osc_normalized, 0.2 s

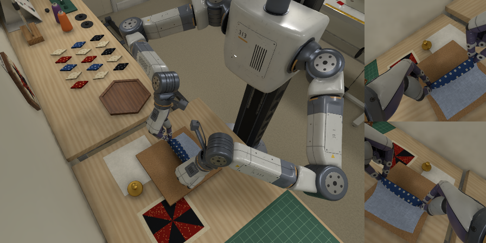R 494 -35 88, -25 25 -94, 97 0 -25, 0, tips 14 40 125, 17 52 126, 6 45 63, -10 43 56, -22 41 51. L 527 116 84, -30 -18 -94, -94 24 25, 1, tips 14 -27 124, 20 -40 122, 6 -45 62, -10 -43 56, -22 -42 51. Base. Camera 776 359 859, -39 -44 -81, -75 67 0

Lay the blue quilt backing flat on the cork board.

[0.040, -0.003, -0.042, 0.001, -0.044, -0.009, 1.00, 0.000, 0.000, 0.000, 0.000, 0.000, 0.000, 0.000, 0.000, 0.000, 0.000, 0.000, 0.000, 0.000, 0.000, 0.000, 0.048, -0.002, -0.040, -0.013, -0.045, -0.009, 1.00, 0.000, 0.000, 0.000, 0.000, 0.000, 0.000, 0.000, 0.000, 0.000, 0.000, 0.000, 0.000, 0.000, 0.000, 0.000, 0.000, 0.000, 0.000]
